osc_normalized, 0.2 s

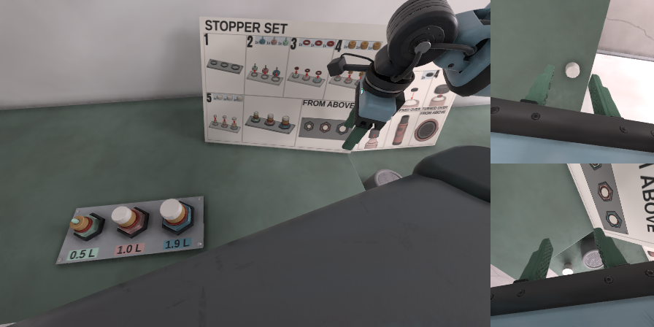R 377 -349 119, 0 0 -100, 78 -63 0, 60. L 364 595 65, 0 -1 -100, -95 32 0, 50. Base. Camera 176 -23 455, 51 -19 -84, -34 -94 0

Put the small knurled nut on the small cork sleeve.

[0.000, 0.000, 0.000, 0.000, 0.000, 0.000, -0.09, -0.004, 0.036, -0.033, 0.000, 0.000, 0.000, 0.09, 0.000, 0.000, 0.000]
